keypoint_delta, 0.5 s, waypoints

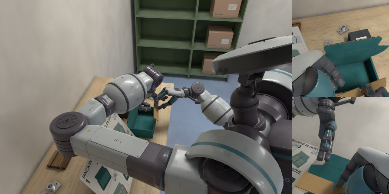R 64 858 1026, -73 64 -24, -66 -75 2, 8, tips 21 37 153, 24 76 155, 9 55 81. L 25 785 947, 48 82 31, 86 -51 -1, 28, tips 21 -34 153, 29 -83 154, 5 -82 155. Base. Camera 1018, -1 61 79, 100 1 0

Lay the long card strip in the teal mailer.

R523495499468462499484470498t501507498i501493498m500500500 L500500499496502502504498501t500500501i501500501 B500500500
